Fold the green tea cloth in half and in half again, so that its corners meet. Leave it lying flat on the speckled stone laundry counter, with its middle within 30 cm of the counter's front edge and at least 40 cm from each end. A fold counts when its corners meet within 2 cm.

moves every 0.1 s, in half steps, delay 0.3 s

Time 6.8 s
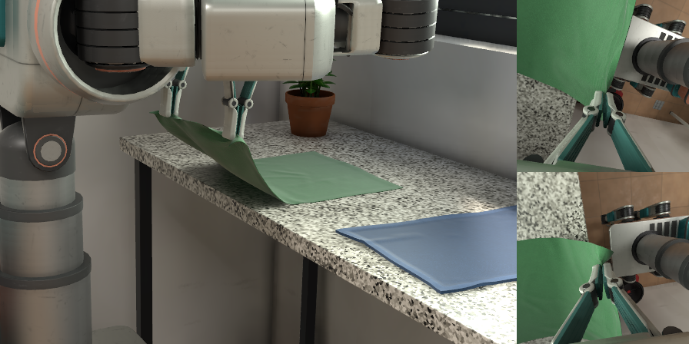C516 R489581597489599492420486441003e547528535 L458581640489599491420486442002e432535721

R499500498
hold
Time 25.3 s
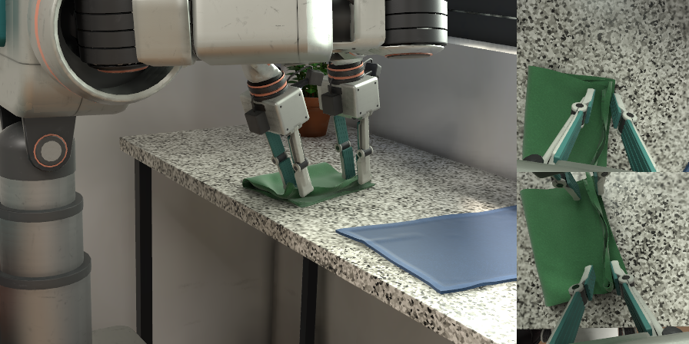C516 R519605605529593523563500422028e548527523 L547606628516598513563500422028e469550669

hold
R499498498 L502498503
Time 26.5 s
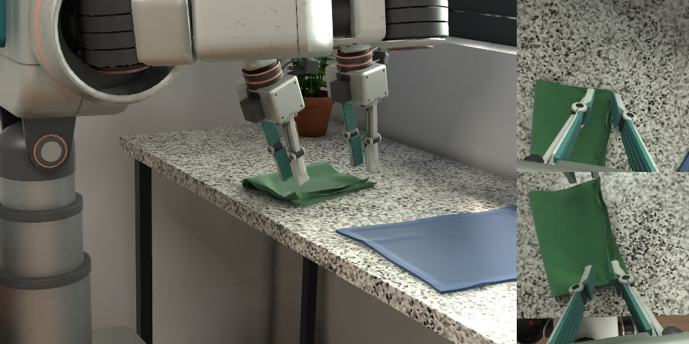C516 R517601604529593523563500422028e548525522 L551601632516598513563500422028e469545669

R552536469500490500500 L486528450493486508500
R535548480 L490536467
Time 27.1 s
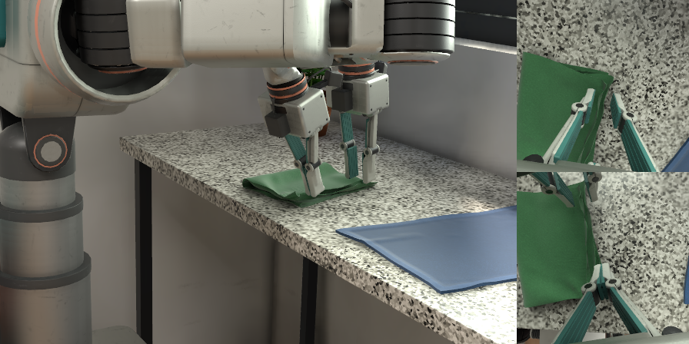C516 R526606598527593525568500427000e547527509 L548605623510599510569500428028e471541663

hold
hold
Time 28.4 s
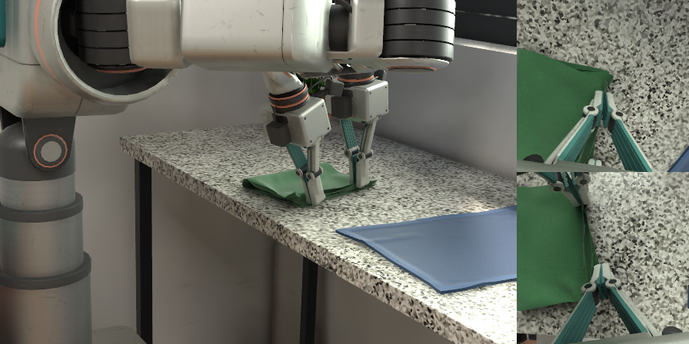C516 R527609598527593525568500427000e547530509 L548607623510599510570500428002e471543663

L507514512
L504514505
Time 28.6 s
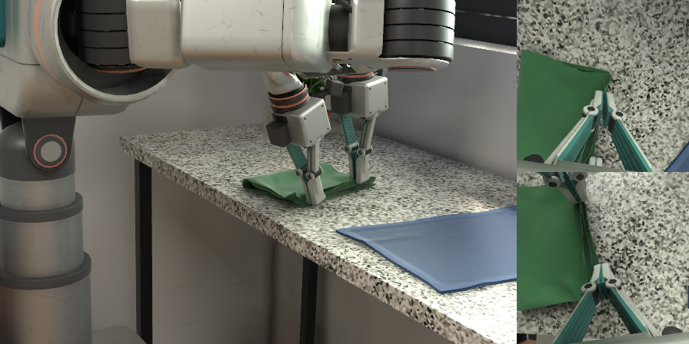C516 R526609598527593526568500427000e547530509 L548606623510599510569500428002e471542664

hold
hold
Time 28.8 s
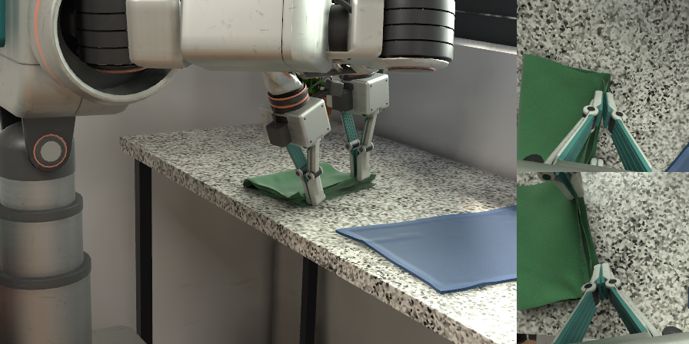C516 R527609598527593526568500427000e547530509 L549605625510599510570500428002e471542664

hold
R500490500 L500500500500500500520
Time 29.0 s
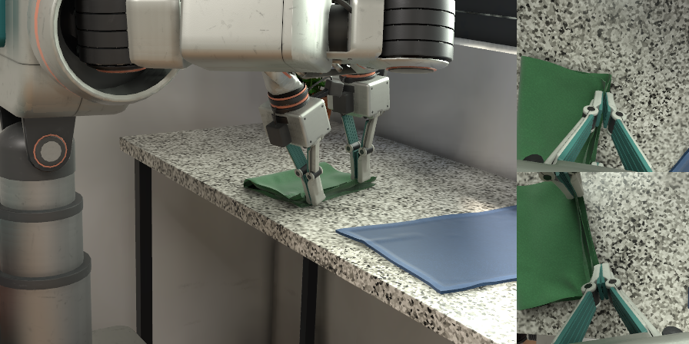C516 R526609598527593526568500427000e547530509 L549606626510599510569500428002e471543664

R501474502 L500498500
R498458504 L502484503
R491450507 L505470506
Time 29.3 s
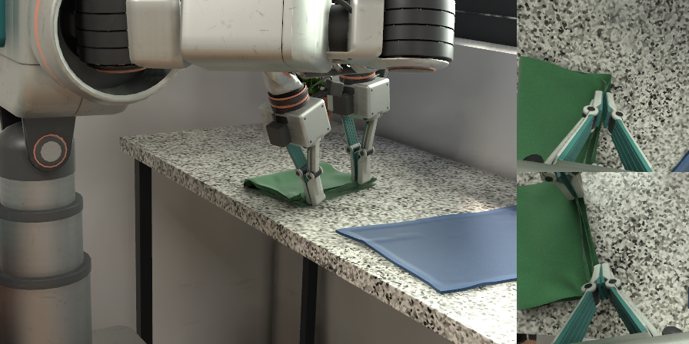C516 R526609598527593526568500427000e547530509 L549607626510599510569500428002e471543664

R470460516 L510464523
R452474523 L516470536
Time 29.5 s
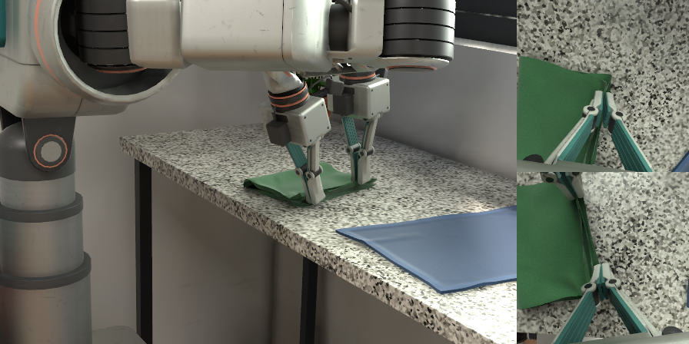C516 R526608598527593525568500427000e547529509 L549607626510599510569500428004e471543664

R458490521 L514482534
R473496514
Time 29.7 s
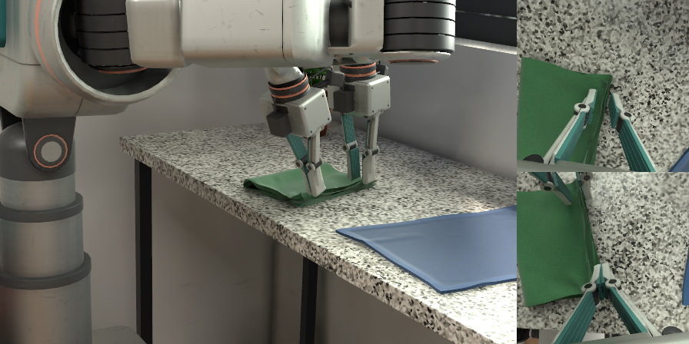C516 R526604598527593525568500427000e547527509 L549605626510599510570500428022e471542664

hold
hold
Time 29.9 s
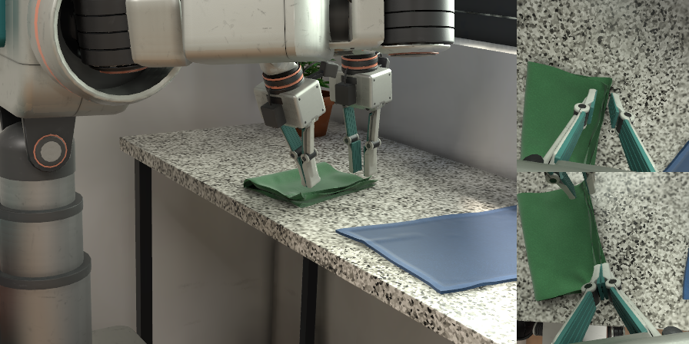C516 R523601600527593525568500427000e547525512 L550602628510599510570500428022e471540665

hold
hold
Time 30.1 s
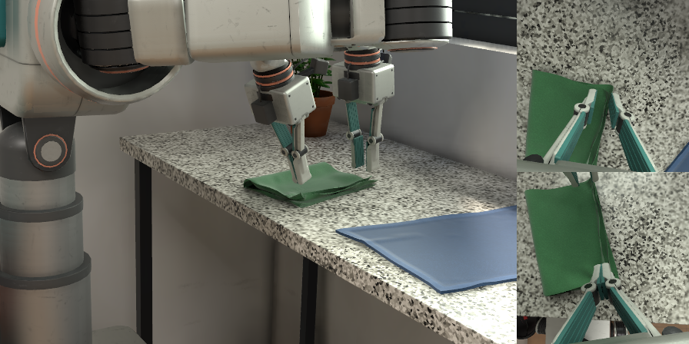C516 R520601602528593525568500427000e548524516 L551601631510599509570500428022e471540665

R495500504 L497502505500500500477
R491502507 L492502509
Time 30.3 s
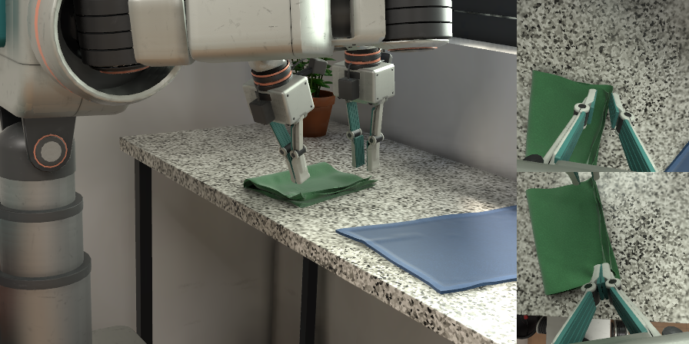C516 R520601602528593525568500427000e548524516 L552601631510599510570500428022e471540665

R489504511 L490506513
R490510510 L490508510
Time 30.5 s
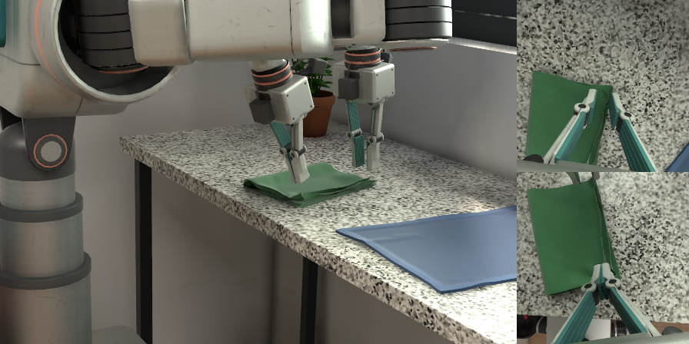C516 R520601602527593525568500427000e548524516 L552601631510599510570500428022e471540665

R498520501 L498520501
R510532490 L508530491
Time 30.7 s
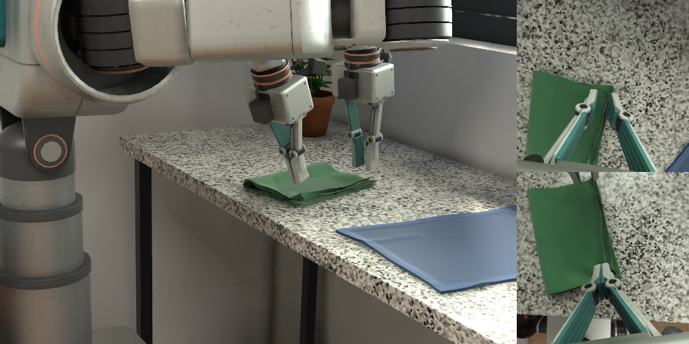C516 R519601602527593526568500427000e548524517 L551601631510599510569500428011e471540666

R518540484 L516542485
R521544478 L518544481
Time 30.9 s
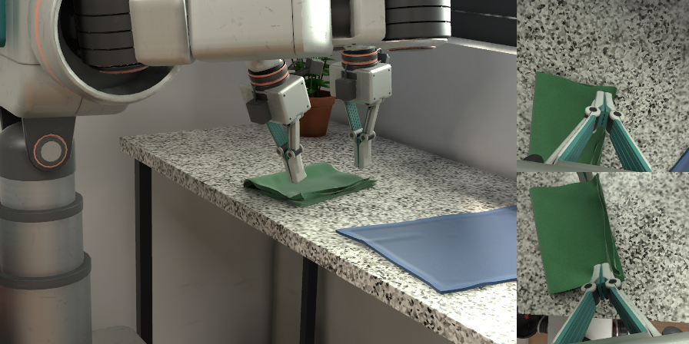C516 R518601603527593525568500427000e548525519 L550601632510599510569500428000e470540668

R515534483 L514534486
R510514490 L508514491
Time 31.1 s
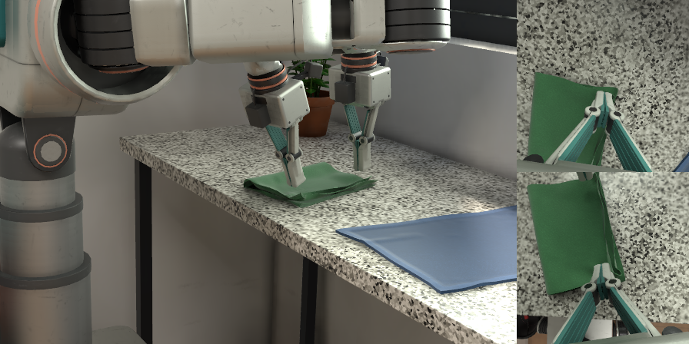C516 R518603603527593525568500427000e548526518 L551604632510599510570500428000e470541667

R505480496 L503478498
R502456499 L502456499
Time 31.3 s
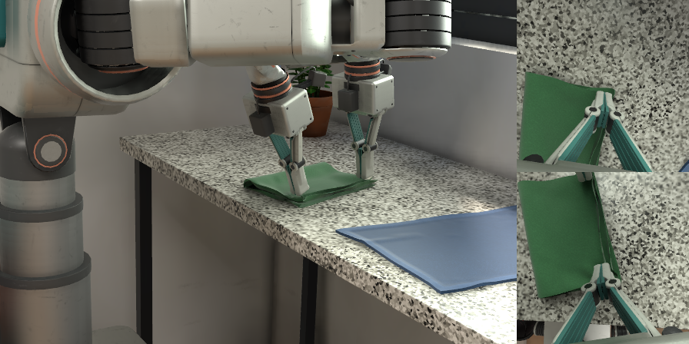C516 R520606602527593525568500427000e548528516 L552606631510599510570500428000e471543664

R501454502 L503452500
R498468501 L500468500
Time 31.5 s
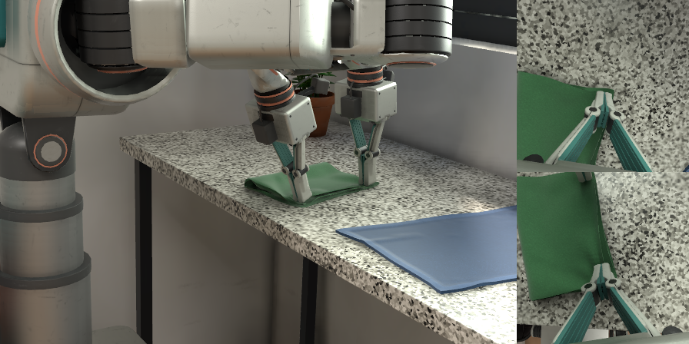C516 R521608600527593526568500427000e548529514 L553609630510599510570500428000e471544662

hold
hold
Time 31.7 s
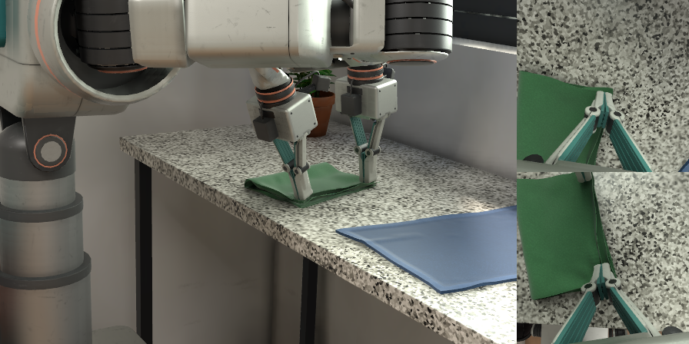C516 R521606600527593525568500427000e548527514 L553607630510599510570500428000e471543662

hold
hold
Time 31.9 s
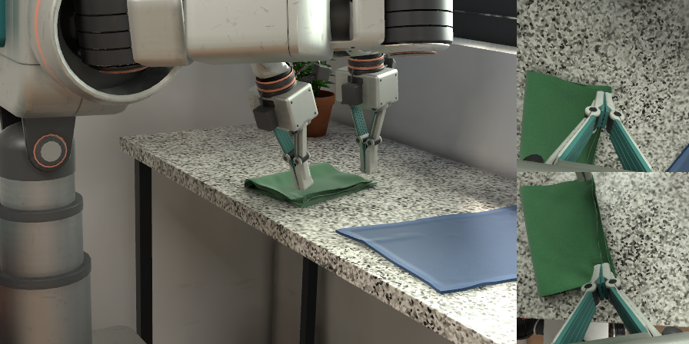C516 R521602600527593526568500427000e548525513 L553603630510599510570500428000e472541662

R500476497500500500540 L486462514500500500540
R502452493500500500540 L471428531500500500540
